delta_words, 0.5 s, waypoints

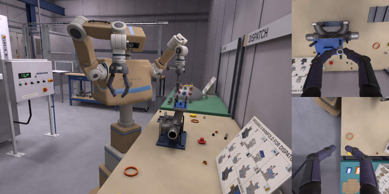R -122 171 806, 0 100 0, 96 0 -29, 24, tips 0 -20 145, 0 20 146. L 217 184 1133, -1 100 0, 26 0 96, 13, tips 0 14 147, 0 -16 147. Base. Camera 523, 1 22 98, 100 -4 0

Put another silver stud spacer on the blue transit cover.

R right 1 open 1t500500500i500500500 L left 1 down 28 away 2 tipaway 0 close 13t500493498i500510497
